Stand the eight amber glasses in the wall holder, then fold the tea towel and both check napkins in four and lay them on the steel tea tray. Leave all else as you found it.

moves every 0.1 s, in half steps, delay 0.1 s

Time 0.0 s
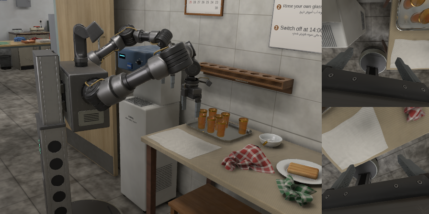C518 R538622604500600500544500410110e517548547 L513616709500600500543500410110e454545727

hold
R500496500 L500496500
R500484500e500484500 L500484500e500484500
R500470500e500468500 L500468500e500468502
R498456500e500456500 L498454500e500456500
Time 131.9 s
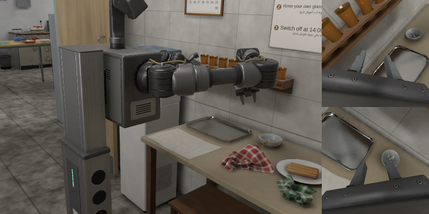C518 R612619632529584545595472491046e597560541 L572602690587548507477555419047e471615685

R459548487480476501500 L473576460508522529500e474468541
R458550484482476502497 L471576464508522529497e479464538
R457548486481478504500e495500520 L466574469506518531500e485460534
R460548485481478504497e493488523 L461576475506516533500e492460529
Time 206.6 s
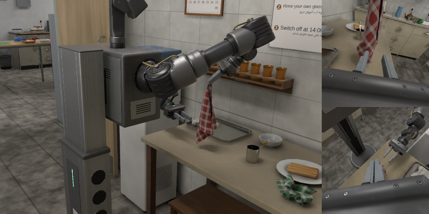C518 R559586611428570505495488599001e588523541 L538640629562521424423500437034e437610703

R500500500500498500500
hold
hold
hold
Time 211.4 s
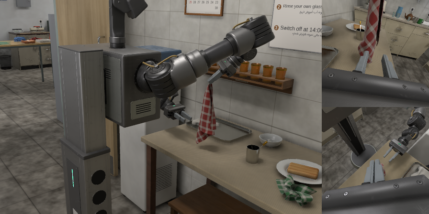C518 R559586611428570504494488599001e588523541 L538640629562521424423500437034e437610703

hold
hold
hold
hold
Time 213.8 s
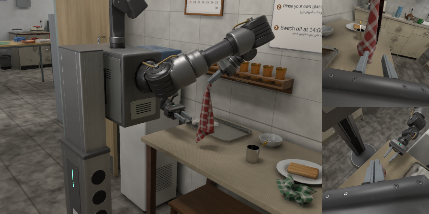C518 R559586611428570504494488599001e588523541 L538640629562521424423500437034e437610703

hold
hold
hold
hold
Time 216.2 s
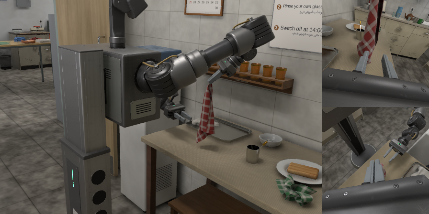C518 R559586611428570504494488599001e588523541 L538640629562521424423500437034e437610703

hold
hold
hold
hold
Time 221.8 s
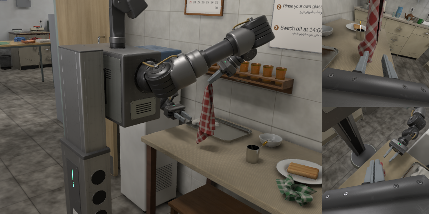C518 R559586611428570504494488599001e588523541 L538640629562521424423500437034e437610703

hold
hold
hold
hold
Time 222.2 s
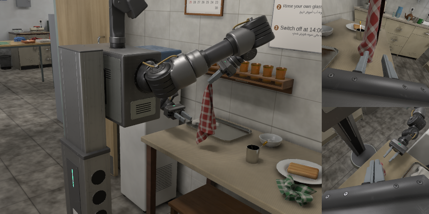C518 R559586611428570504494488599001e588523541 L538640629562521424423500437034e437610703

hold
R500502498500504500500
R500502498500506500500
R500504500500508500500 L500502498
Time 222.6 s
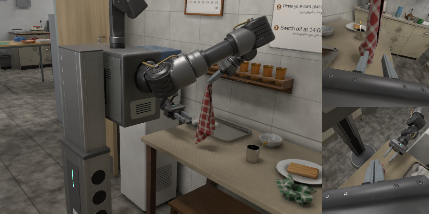C518 R559587611428570506496488599001e589524540 L538641629562521424423500437034e437610703

R500502500500508500500
R500504500500508500500 L500502500502500502500
R500504500500508500500 L502502502
R498504500500508500500
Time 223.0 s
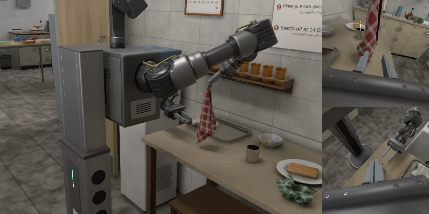C518 R559587611429570510502488599001e590526537 L538641629562522425423500437034e437610703

R500504500500508500500 L502504500502500502500
R500502500500508500500 L502504500
R500502500500508500500 L500504500502500500500
R498504498500508500500 L500504502502500500500
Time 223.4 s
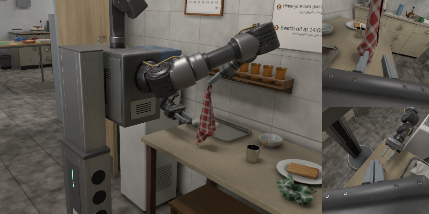C518 R559588611430570514507488599001e591528535 L539642629562523425423499437034e438610703

R498504500500508500500
R500504500500508500500 L502502500502500502500
R502504500500508500500 L502502500
R500504498500508500500 L502502500502500502500
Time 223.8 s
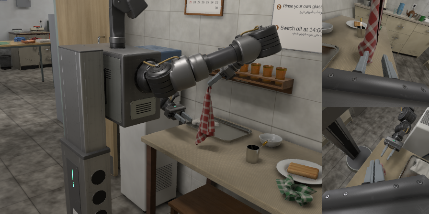C518 R559589611431570518513488598001e593530532 L539642629561525425423500437034e438610703

R500504500500508500500 L500502502
R500504500500508500500 L500502500502500500500
R500504500500508500500 L500504502502500500500
R498504500500508500500 L502504500502500502500
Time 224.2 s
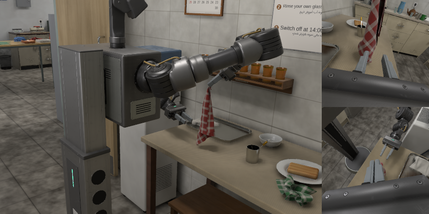C518 R559590611432570522519488597001e594533528 L539643630561526425423500437034e438609703

R500502500500508500500 L502504500502500502500
R500502500500508500500 L502502500
R500504500500508500500 L500502502502500500500
R500504500500508500500 L500502502
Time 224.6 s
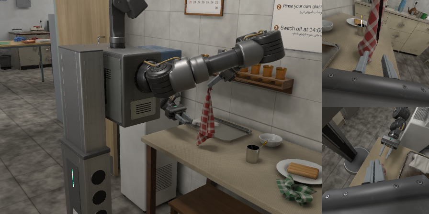C518 R559591611433570525524488596001e594534526 L540644630561527426423499437034e439609703

R500504500500508500500 L502504502502500502500
R500504498500510500500 L502504500502500502500
R500504498500510500500 L502502500
R500504498500508500500 L500502500502500500500
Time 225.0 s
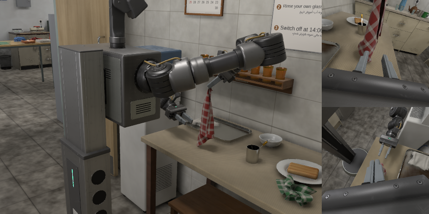C518 R559592611435570530531488594001e595536523 L540644630561529426423499437034e440609703

R500504500500508500500e499500490 L500502502
R500502502500508500500 L500504502502500502500
R500502500500508500500 L502504502502500502500
R500504500502508500500 L502502500502500502500
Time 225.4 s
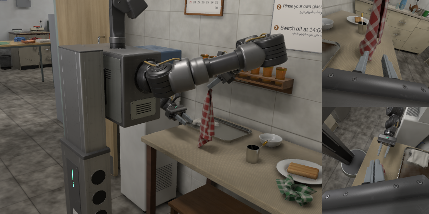C518 R559592611437570534536488592001e595537521 L540645630560530426423500436034e440608703

R500504498500508500500
R500504498500508500500 L500504500502500502500
R500504500500508500500
R500504500500508500500 L502504500502500500500
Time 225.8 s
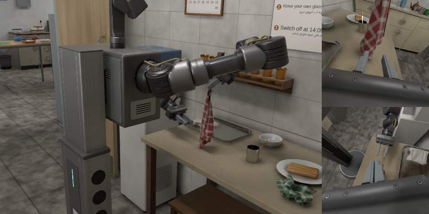C518 R559593611439570537542488590001e596538518 L540646630560532427423499436034e441608703

R500502500500508500500 L502502500502500500500
R500504500500508500500 L502502500
R500504500500508500500 L500502502502500502500
R500504500500508500500 L500502500
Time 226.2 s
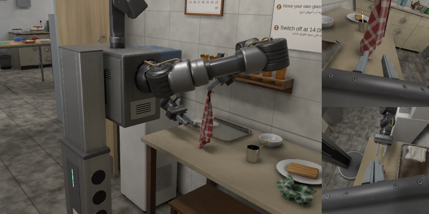C518 R559594611441570541547488588001e596540516 L541646631560533427423500437034e441608703

R500502500500508500500
hold
L500500500
hold
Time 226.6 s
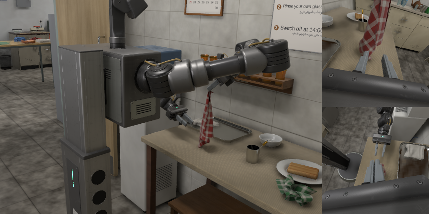C518 R559594611443570543550488586001e596540515 L541646630560534427423499437034e441608703

hold
hold
L500500500
hold
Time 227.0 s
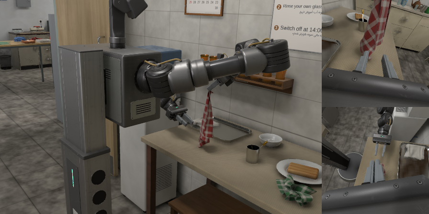C518 R559594611443570543550488586001e596540515 L541646631560534427423499437034e441608703

hold
hold
hold
hold
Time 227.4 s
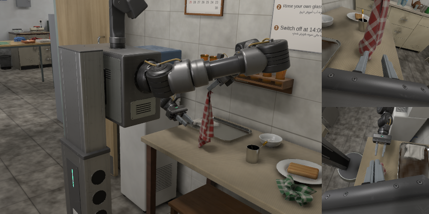C518 R559594611443570543550488586001e596540515 L541647631560534427423499437034e441608703

hold
hold
hold
hold
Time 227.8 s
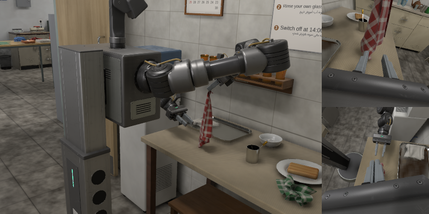C518 R559594611443570543550488586001e596540515 L541647631560534427423499437034e441608703

hold
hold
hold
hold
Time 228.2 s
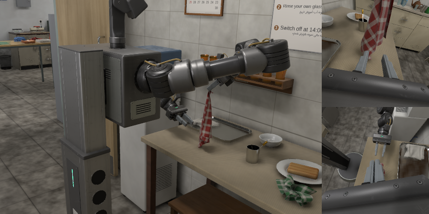C518 R559594611443570543550488586001e596540515 L541646631560534427423499437034e441608703

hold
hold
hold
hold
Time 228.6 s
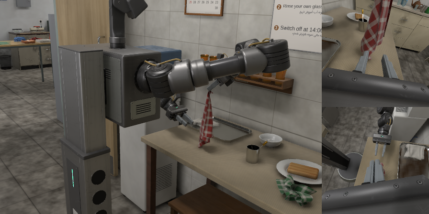C518 R559594611443570543550488586001e596540515 L541646631560534427423499437034e441608703

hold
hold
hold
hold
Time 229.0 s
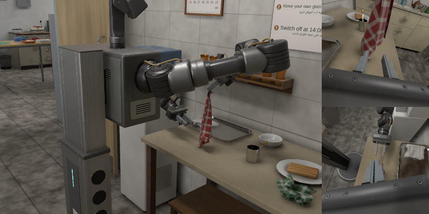C518 R559594611443570543550488586001e596540515 L541646631560534427423499437034e441608703

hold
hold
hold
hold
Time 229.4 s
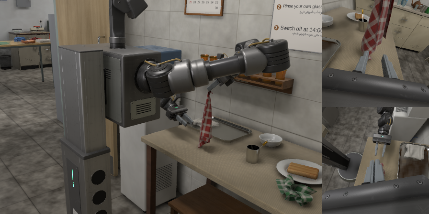C518 R559594611443570543550488586001e596540515 L541646631560534427423499437034e441608703

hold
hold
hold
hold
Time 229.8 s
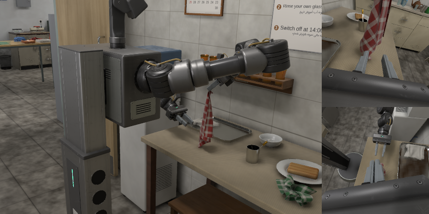C518 R559594611443570543550488586001e596540515 L541646631560534427423499437034e441608703

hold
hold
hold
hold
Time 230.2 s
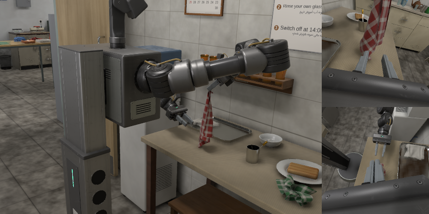C518 R559594611443570543550488586001e596540515 L541646631560534427423499437034e441608703

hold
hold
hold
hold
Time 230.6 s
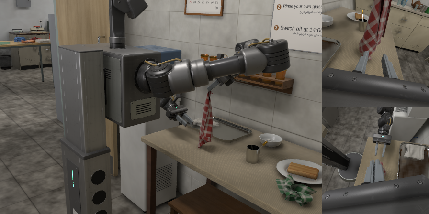C518 R559594611443570543550488586001e596540515 L541646631560534427423499437034e441608703

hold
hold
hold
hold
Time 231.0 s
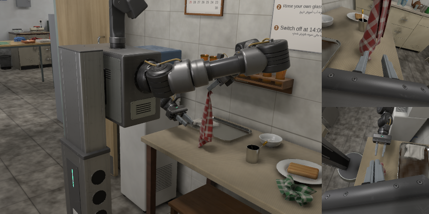C518 R559594611443570543550488586001e596540515 L541646631560534427423499437034e441608703

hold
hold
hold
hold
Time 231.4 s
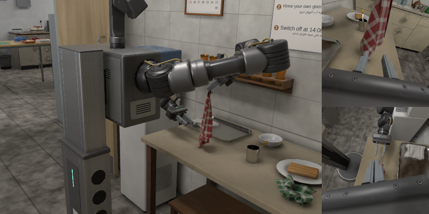C518 R559594611443570543550488586001e596540515 L541646631560534427423499437034e441608703

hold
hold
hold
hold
